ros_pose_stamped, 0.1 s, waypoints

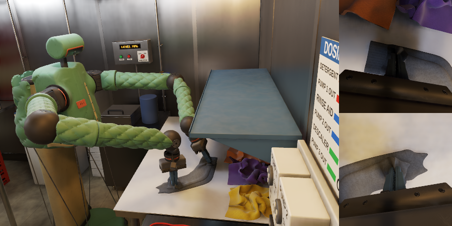R 772 -328 926, 0 -1 -100, -84 -55 1, 3. L 896 -109 928, 46 0 -89, 0 -100 0, 3. Base. Camera 1104 -1336 1646, -29 89 -34, 96 28 -8
right_pose: {position: {x: 0.7719, y: -0.3284, z: 0.9262}, orientation: {x: 0.879, y: -0.476, z: 0.002, w: 0.004}}
right_gripper: {position: 0.0030}
left_pose: {position: {x: 0.8959, y: -0.1091, z: 0.9282}, orientation: {x: -0.972, y: -0.002, z: -0.236, w: 0.000}}
left_gripper: {position: 0.0031}
base: {forward: 0.0000, left: 0.0000, turn_left: 0.000}

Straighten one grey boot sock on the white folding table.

right_pose: {position: {x: 0.7736, y: -0.3287, z: 0.9231}, orientation: {x: 0.877, y: -0.480, z: -0.003, w: -0.001}}
right_gripper: {position: 0.0001}
left_pose: {position: {x: 0.8964, y: -0.1112, z: 0.9259}, orientation: {x: -0.972, y: 0.000, z: -0.236, w: 0.000}}
left_gripper: {position: 0.0005}
base: {forward: -0.0002, left: 0.0000, turn_left: 0.000}
